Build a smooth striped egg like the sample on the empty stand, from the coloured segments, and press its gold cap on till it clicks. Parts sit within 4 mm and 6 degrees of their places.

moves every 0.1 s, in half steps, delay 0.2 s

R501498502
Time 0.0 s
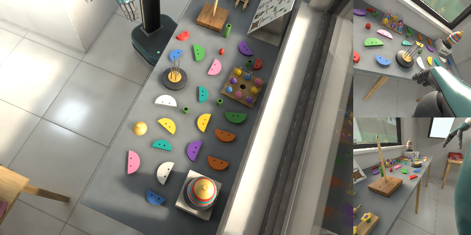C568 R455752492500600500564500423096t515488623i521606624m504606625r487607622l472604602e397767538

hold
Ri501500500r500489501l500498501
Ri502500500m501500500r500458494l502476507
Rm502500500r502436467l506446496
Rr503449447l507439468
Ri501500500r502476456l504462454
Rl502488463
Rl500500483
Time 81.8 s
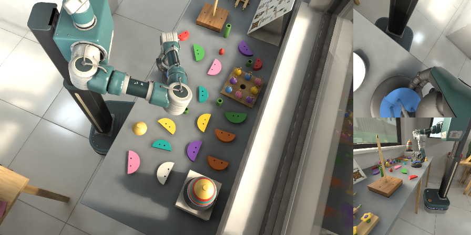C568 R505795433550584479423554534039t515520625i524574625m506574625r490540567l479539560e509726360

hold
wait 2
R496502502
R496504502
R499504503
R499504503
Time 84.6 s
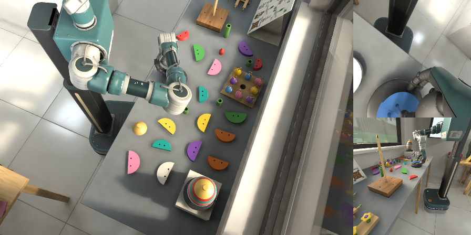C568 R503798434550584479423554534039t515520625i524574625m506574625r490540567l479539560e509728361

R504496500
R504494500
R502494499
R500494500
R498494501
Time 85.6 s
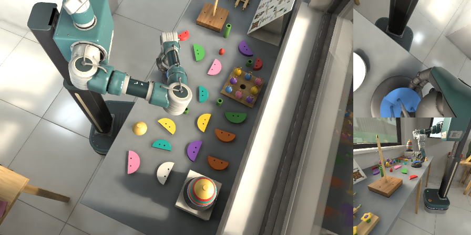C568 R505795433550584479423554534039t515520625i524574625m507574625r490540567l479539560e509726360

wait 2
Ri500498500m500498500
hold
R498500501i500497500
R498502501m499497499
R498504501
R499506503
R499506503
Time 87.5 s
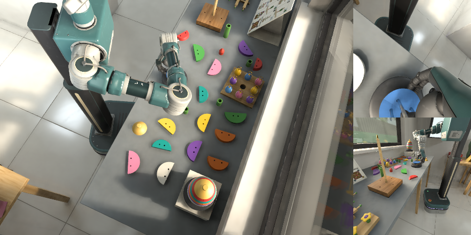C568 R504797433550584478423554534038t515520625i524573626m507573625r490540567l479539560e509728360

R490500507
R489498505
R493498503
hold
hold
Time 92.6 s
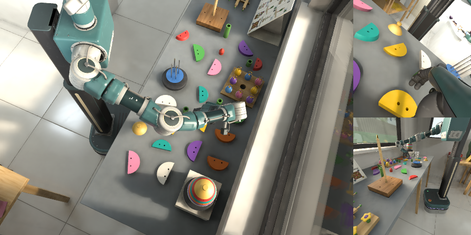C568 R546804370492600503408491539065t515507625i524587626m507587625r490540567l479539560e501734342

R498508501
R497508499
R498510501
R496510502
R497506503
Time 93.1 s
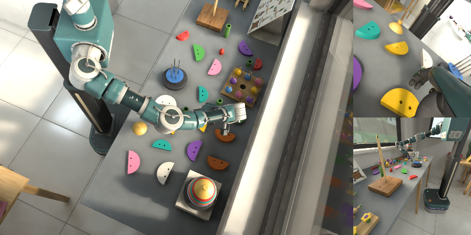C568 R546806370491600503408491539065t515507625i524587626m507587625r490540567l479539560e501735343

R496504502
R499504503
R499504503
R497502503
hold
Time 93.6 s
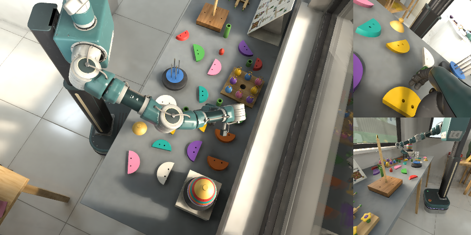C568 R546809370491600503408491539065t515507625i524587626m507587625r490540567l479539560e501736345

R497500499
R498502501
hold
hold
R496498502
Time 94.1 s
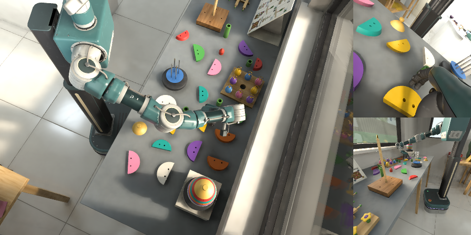C568 R546809370492600503408491539065t515507625i524587626m507587625r490540567l479539560e501737345

hold
Rt500502500i500498500m500497500
R496498502t500507500i500492500m500492500
R495498502t500501500i500497500m500496500r500500499
Rt500505500i500498500m500498500l500500499
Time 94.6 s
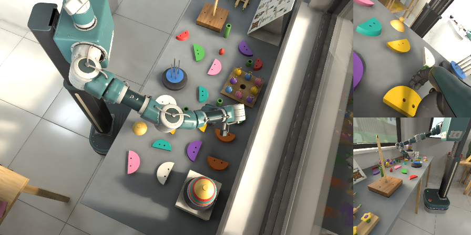C568 R546809370492600503408491539063t515508625i524586626m507585625r490540567l479539560e501737345

Rt500500499i500498500m500498500l499500500
Rt500503500i500495500m500495500
Rt500504500i500495500
Rt500505500i500496500m500496500l501500500
Rt500504500
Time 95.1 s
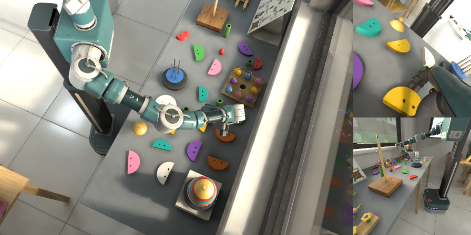C568 R546809370492600503408491539051t515512624i524579626m507579625r490540566l478539560e501737344

Rt500502500
Rt500506499i499496499m500497499r500501498l500501498
Rt500510499i499495499m500495499r500500497l501500497
Rr500500497
Rt501511499i500494500m500494499r500500497l501500497
Rr500500497
Rr500500497l500500498
Rt501510499r500500497l500500498
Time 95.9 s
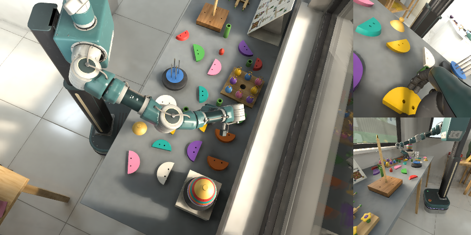C568 R546809370492600503408491539046t515515624i523576625m507576625r490540562l479539556e501737344

Rt501509499i499495499m499495499l500500498
Rt500508499i499496499m499496499r500501498l500501498
R496496502t500507499m500497499
R496484502r500502499l500501499
R498470501t501509499m500496499l500501499
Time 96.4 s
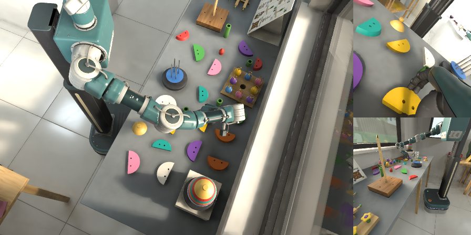C568 R546809370492600503408491539046t515515624i523576626m506576625r490540558l479540553e501737344

R499456503t501511499i500495499r499501499e502476486
R497442503m500495499r499501499l500501499
R492428510500494500500
R485420520500488500500r500501499
R477428532501478502500e508458494
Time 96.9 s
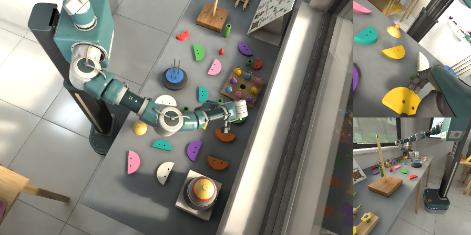C568 R546798370492600503408491538046t515515624i524576625m506576625r490542557l478541551e501732340

R473442541501470502500e515448504
R472450544500466500500e518446511
R470452545500464500500e518446516
R470452545501464502500e518442520
R470452545499466503500e520440528
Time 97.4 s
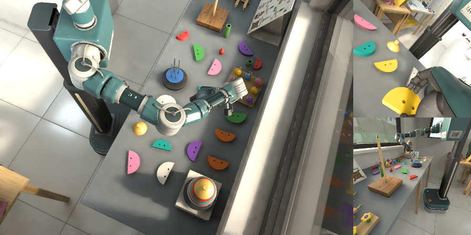C568 R540781380492600501401492514046t515515624i524576625m507576625r490543556l478542551e503720337

R470452545498466501500e515444528
R470452545500466500500
R469454543501466502500e510450533
R471452542500466500500e511434539
R469454543500466500500e508440541
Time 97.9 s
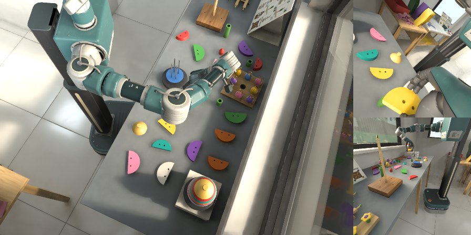C568 R532768391491600498402491481046t515515624i524576625m507576625r490543556l478542551e507705343

R467460544500466500500e507460539
R469468543498466501500e508478536
R472476544500466500500e509486538
R470490545501468502500e508492541
R468496545501466502500
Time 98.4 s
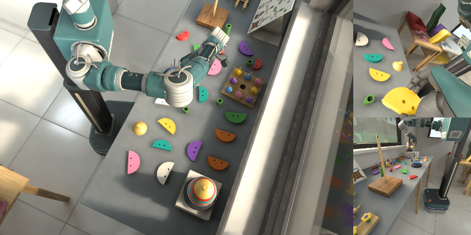C568 R524758402492600495414491450046t515515624i524576625m507576625r490543556l478542551e509692353

R468498545500466500500
R470498545500466500500
R469500543500466500500
R469500543500466500500e504494547
R467500544500466500500
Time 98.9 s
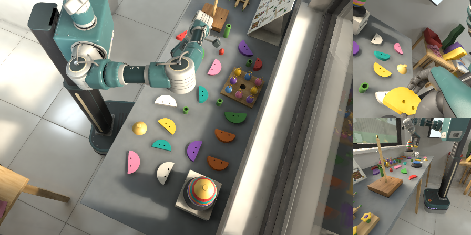C568 R516757414494600493434491425046t515515624i524576625m507576625r490543556l478542551e511690364

R468500541500468500500
R476514533500474500500e504522533
R484526523500482500500e506544523
R490530511500490500500e507550510
R495528502e504536500
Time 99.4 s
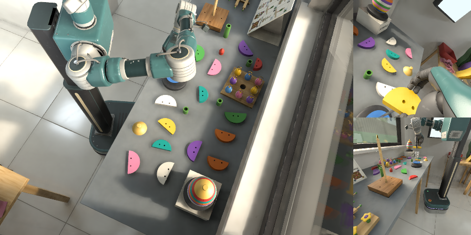C568 R509759424496600491458491410046t515515624i524576625m507576625r490543556l478542551e512691376

R498516501
R498506501
hold
hold
hold
hold
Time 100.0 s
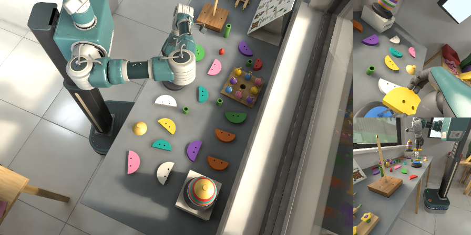C568 R509764425496600491460491409046t515515624i524576625m507576625r490543556l478542551e513699377

R497502499e499488498
R499504498502500499500e499488498
R498504501
R498502501
R498502501
R498502501
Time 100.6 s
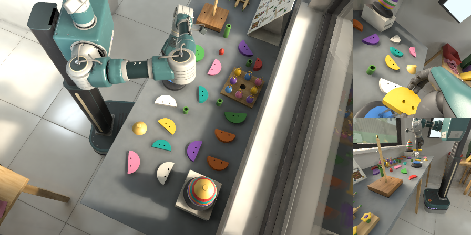C568 R509765424497600492460491409046t515515624i524576625m507576625r490543556l478542551e513697377

R498502501
R498502501
R498504501
hold
R498502501
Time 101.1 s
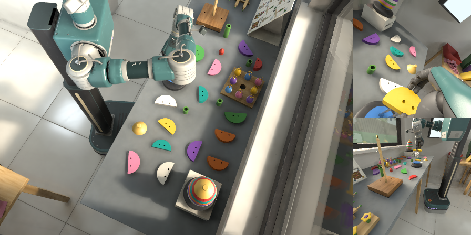C568 R509766424497600492460491409046t515515624i524576625m507576625r490543556l478542551e513698377

R498502501
R498504501
R496504502
R496504502
R498504501
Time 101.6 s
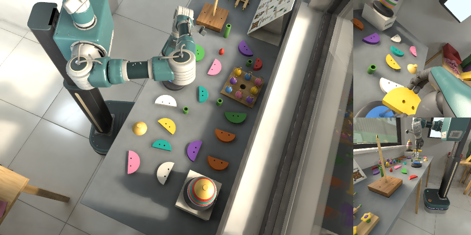C568 R509767424497600492460491409046t515515624i524576625m507576625r490543556l478542551e513698377

R498506501
R498506501
R498506501
R498506501
R498508501
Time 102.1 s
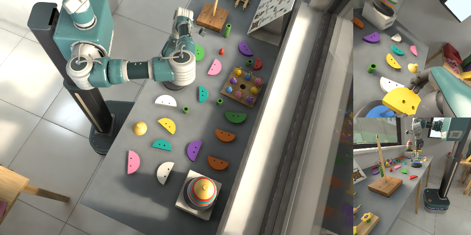C568 R509768424497600492460491409046t515515624i524575625m507576625r490543556l478542551e513699377

R499508503498500501500
R499508503e501520502
R498508501498500501500e501526497
R498508501496500502500e501524502
R498506501496500502500e501516506
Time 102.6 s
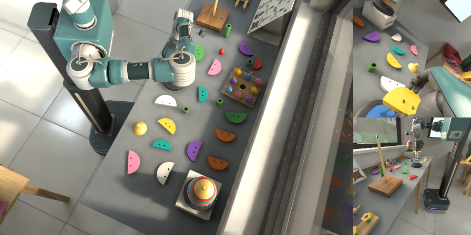C568 R509771424496600491460490409046t515515624i524576625m507576625r490543556l478542551e513702377

R499506503496500502500
R499508503
R499506503498500501500
R498504501
hold
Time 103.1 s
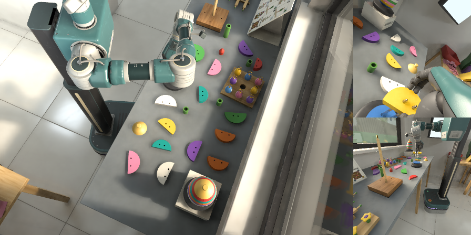C568 R509773425494599489461487409046t515515624i524576625m507576625r490543556l478542551e513706378

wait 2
Rt501505500i500498500m500498500
Rt500501500i500500501m500499500
Rt500499500i500501500m500501500
Rt500499500i500502500m500502500
Rt500498500m500502500
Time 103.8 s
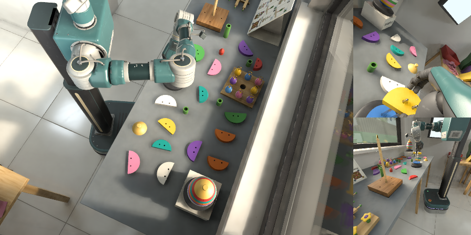C568 R509773424494599488461487409047t515514625i524577626m507576626r490543556l478542551e513706379

Rt500497500i500503500m500503500
Rt500495500i500506500m500506500r500499502l500499501
Rr500498506l501498505
Rt500498500r500499504l500499504
Rr500499503l500499503
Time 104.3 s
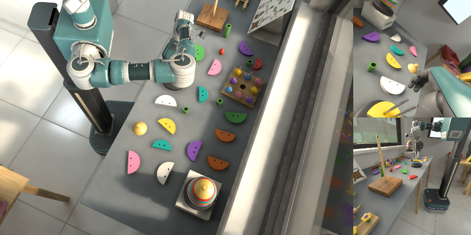C568 R509773424494599488461487409057t515510625i524582626m507582625r490542557l478541552e513706379

Rt500501500r500500502l500500502
hold
Rr500500502
Rr500500502l500500502
Rr500500502
Rr500500502
Rr500499502l501499502
R498492501t500497500i500503500m500503500
R498480501
R498462501e499464503
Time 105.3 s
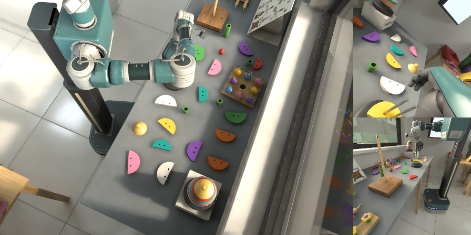C568 R509773424494599488461487409059t515510625i524584626m507584625r490541565l478539559e513706379

R498446501e497442503
R497448497500508500500e497450493
R497464488500522500500e497466479
R497482479500532500500e495470476
R496492477500536500500e496476473
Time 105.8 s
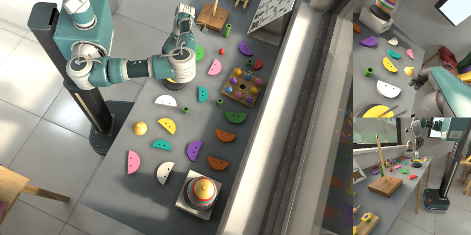C568 R508762424494599489457487411065t515507625i524586626m507586625r490540566l479539560e512695377

R496496477500536500500e498490466
R495498480500536500500e499500463
R495502478500536500500e499506459
R496500477500536500500e498504457
R497500479500536500500e495504456
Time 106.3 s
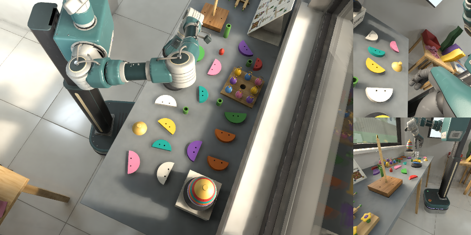C568 R508760418491599491432487428065t515507625i524586626m507587625r490540566l479539560e512691369

R495500480500538500500e493504457
R495500478500536500500e490500454
R495500478500536500500
R495498480500536500500
R495498480500536500500
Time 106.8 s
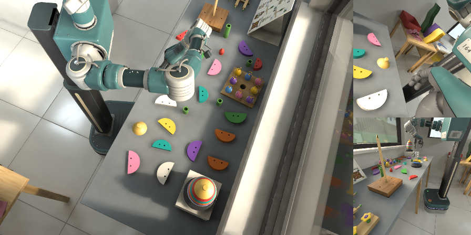C568 R507760412489599495411487456065t515507625i524586626m507587625r490540566l479539560e510692357

R495500480500536500500
R495500480500536500500
R497500479499536498500
R495500480499536498500
R495500480500536500500
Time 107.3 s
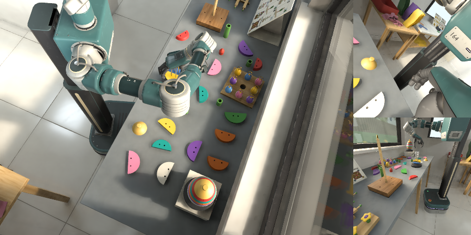C568 R507760406488599499401488488065t515507625i524586626m507587625r490540566l479539560e506693343

R495500480500536500500
R497500479500536500500
R495500480500536500500
R495502480499536498500e468498453
R495506480499536498500e466498454
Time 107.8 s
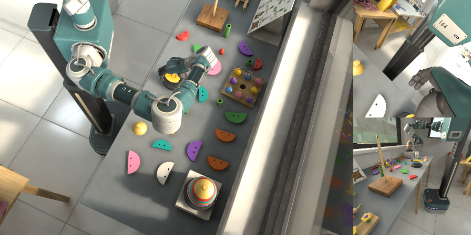C568 R506760399489599503404488526065t515507625i524586626m507587625r490540566l479539560e497695327

R496510482500536500500e464504455
R496516482500536500500e465508457
R498516481500536500500e463508458
R495518480500536500500e459508457
R495518480499536498500
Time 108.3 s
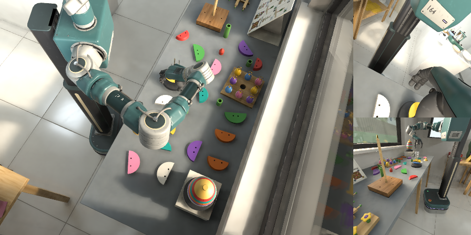C568 R505763394491599506417489554065t515507625i524586626m507587625r490540566l479539560e490695317

R495518480499536498500
R496518482500536500500
R496518482500536500500
R496518482499536498500e455506468
R495518480499536498500e453504469
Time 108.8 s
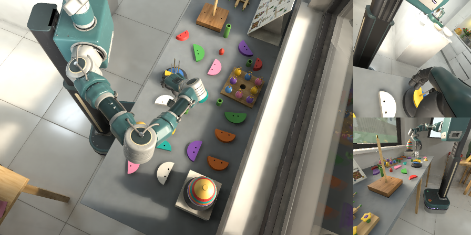C568 R505768389493599509440489579065t515507625i524586626m507587625r490540566l479539560e479698307

R497518479499536498500e454506472
R496518482500536500500
R496518482500536500500
R496518482500536500500
R496518482500536500500
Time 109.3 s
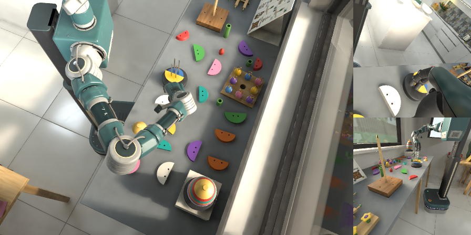C568 R505773383497599510471490595065t515507625i524586626m507587625r490540566l479539560e467699299

R496518482499536498500
R496518482499536498500
R495518480500536500500e448520482
R495518480500536500500e449520486
R496516482497536499500e455516488
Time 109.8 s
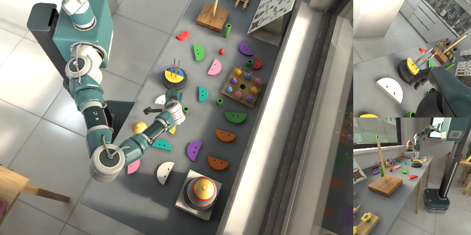C568 R504778377501599510505490599065t515507625i524586626m507587625r490540566l479539560e454702294

R497516484497536499500e458514490
R497518484500536500500e456512491
R496518482500536500500
R495518480500536500500
R496522482499536498500
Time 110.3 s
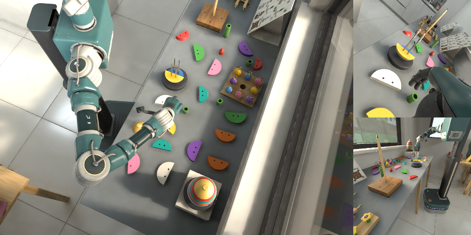C568 R504784371504600509538490592065t515507625i524586626m507587625r490540566l479539560e442707291

R496526482497536499500
R498536486500530500500
R498550495500518500500
R497552499500508500500
R498542501
